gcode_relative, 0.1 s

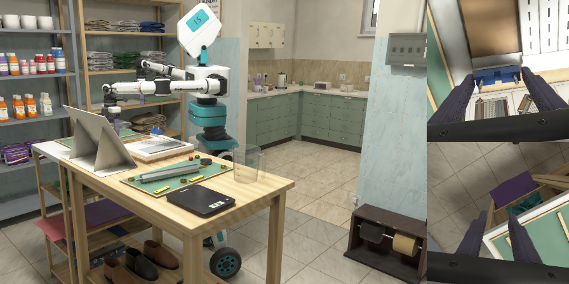R 379 -361 177, 0 -1 -100, 19 98 0, 38. L 607 108 79, 1 0 -100, -44 90 0, 84. Base. Camera 688 2078 572, -30 -92 -26, -95 31 1

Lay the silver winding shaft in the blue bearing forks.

T2 G91 G1 X-2.1 Y3.8 Z15.8
